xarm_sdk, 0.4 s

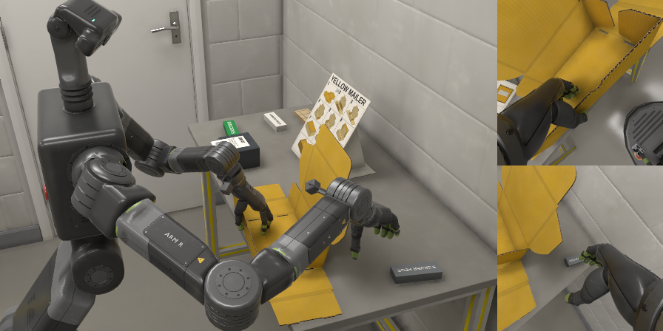R 557 -285 986, 7 4 -100, 86 50 8, 80, tips 15 -1 124, 21 94 125, 4 95 125, -12 95 122, -28 96 107. L 372 59 829, -23 7 -97, -93 29 24, 46, tips 17 -36 124, 19 -97 126, 2 -96 125, -12 -98 121, -27 -95 107. Base. Camera 20 -1186 1802, 24 82 -51, 95 -30 -3
right.set_servo_cartesian([556.7, -285.4, 985.6, 175.1, -0.1, 120.1])
right.set_gripper_position(709)
right.move_thumb(15.1, -0.8, 124.4)
right.move_index(21.2, 94.0, 125.3)
right.move_middle(3.7, 94.7, 125.5)
right.move_ring(-12.3, 94.8, 121.9)
right.move_little(-28.1, 95.8, 106.7)
left.set_servo_cartesian([372.4, 58.7, 828.8, 166.2, -0.3, -107.4])
left.set_gripper_position(409)
left.move_thumb(16.5, -35.5, 123.7)
left.move_index(19.2, -97.2, 125.8)
left.move_middle(1.5, -96.3, 124.8)
left.move_ring(-12.5, -97.8, 121.4)
left.move_little(-27.4, -94.5, 107.2)
base.move(0.0, 0.0, 0.0)

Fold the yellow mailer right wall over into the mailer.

right.set_servo_cartesian([557.2, -285.4, 985.2, 175.2, -0.1, 120.1])
right.set_gripper_position(710)
right.move_thumb(15.2, -0.7, 124.7)
right.move_index(21.2, 93.8, 125.4)
right.move_middle(3.7, 94.6, 125.5)
right.move_ring(-12.3, 95.0, 121.8)
right.move_little(-28.1, 96.1, 107.1)
left.set_servo_cartesian([369.4, 59.9, 820.4, 164.2, 0.0, -107.5])
left.set_gripper_position(258)
left.move_thumb(18.0, -41.0, 120.6)
left.move_index(20.6, -97.7, 125.8)
left.move_middle(1.5, -96.3, 124.9)
left.move_ring(-12.4, -97.9, 121.4)
left.move_little(-28.0, -96.3, 106.4)
base.move(-0.1, 0.0, 0.0)
